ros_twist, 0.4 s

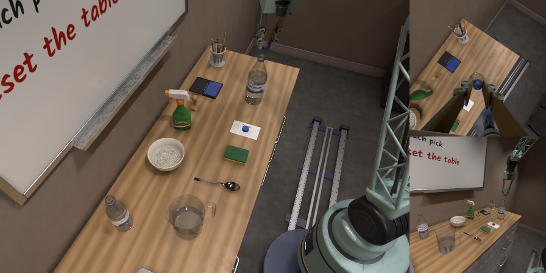R 555 -520 327, 9 -11 -99, -89 -46 -3, 30. Camera 397 504 1016, 23 -56 -80, -92 -39 0

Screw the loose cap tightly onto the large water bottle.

twist: {linear: {x: -0.013, y: 0.064, z: -0.021}, angular: {x: 0.16, y: 0.15, z: 0.02}}
gripper: {position: 0.000}
